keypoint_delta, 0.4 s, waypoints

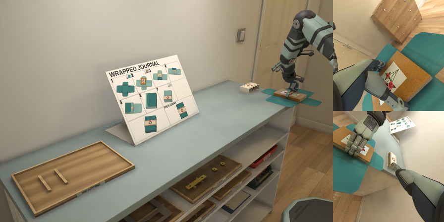R 746 449 1617, 0 100 0, -96 0 -27, 23, tips 47 87 62, 22 117 86, 3 129 86, -15 122 81. L 706 521 1413, 0 100 1, -73 1 -69, 81, tips 13 17 99, 17 -96 101, 3 -96 102, -10 -96 99. Base. Camera 1397, 0 40 91, 100 0 0

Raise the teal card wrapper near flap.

R554507481503501506498500493t500500501i500504495m500500500r500500500 L500502500500499500500500501t499480505i499514505m501505501r499504501 B500500500
